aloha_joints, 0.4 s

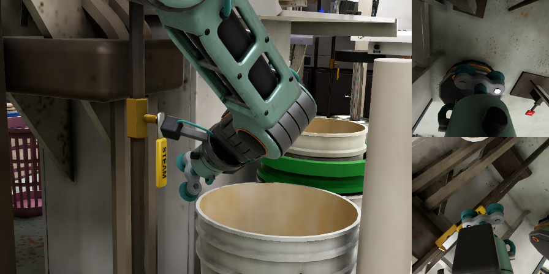R joints 96 21 8 54 -49 -24 48, 726 -220 511, 38 73 -57, -45 -40 -80, 40. L joints 140 -2 38 100 30 -41 11, 509 43 668, 0 0 -100, 0 -100 0, 40. Torso joints 305. Camera 31 -618 747, 87 46 -21, 47 -88 2
[2.445, -0.040, 0.671, 1.748, 0.524, -0.723, 0.200, 1.00, 1.684, 0.366, 0.145, 0.940, -0.863, -0.413, 0.829, 1.00, 0.305]

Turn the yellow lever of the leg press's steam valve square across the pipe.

[2.445, -0.040, 0.671, 1.748, 0.524, -0.724, 0.200, 1.00, 1.542, 0.319, 0.248, 0.752, -0.865, -0.467, 0.848, 1.00, 0.305]
